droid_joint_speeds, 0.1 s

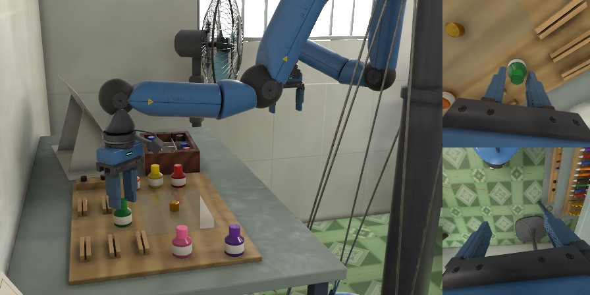R joints 0 -6 117 0 -111 33, 390 -216 120, 0 0 -100, 54 84 0, 94. L joints 55 19 77 0 -96 -53, 352 602 69, 0 0 -100, -4 100 0, 37. Torso joints 765. Base. Camera -396 1317 496, 54 -79 -29, -82 -57 1

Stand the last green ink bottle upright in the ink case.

[0.00, 0.00, 0.00, 0.00, 0.00, 0.00, 0.00, 0.00, 0.00, 0.00, 0.00, 0.00, 0.00, 1.00, 0.000, 0.000, 0.000, 0.00]
